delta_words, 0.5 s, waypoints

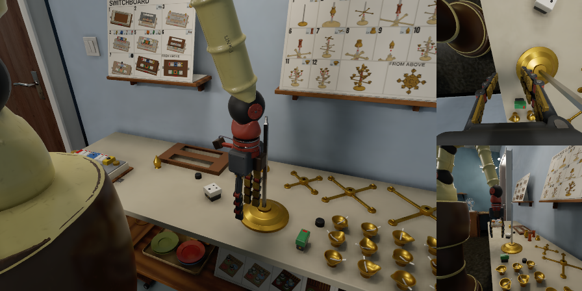R 48 489 616, -1 100 1, 54 0 84, 57. Base. Camera 593, -2 45 89, 100 5 0

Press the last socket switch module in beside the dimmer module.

R right 145 down 14 near 51 tipnear 1 cw 1 tipright 1
